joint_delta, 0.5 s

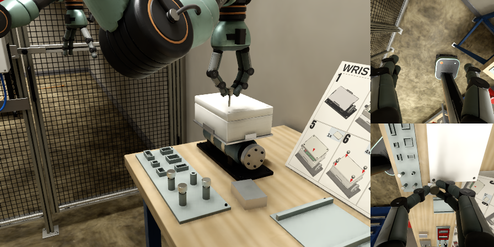R joints 8 27 107 29 -112 40, 442 -356 214, 0 0 -100, 85 -53 0, 9, tips 0 -12 145, 12 15 147, -12 14 146. L joints 28 9 87 9 -115 90, 546 297 242, 0 0 -100, 0 -100 0, 126, tips 0 75 145, 12 -74 147, -12 -74 147. Torso joints 932. Base. Camera -179 -666 384, 77 54 -34, 57 -82 -1

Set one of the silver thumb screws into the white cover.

R482500508494529501491t500511495i500490497m500492497 B500500500
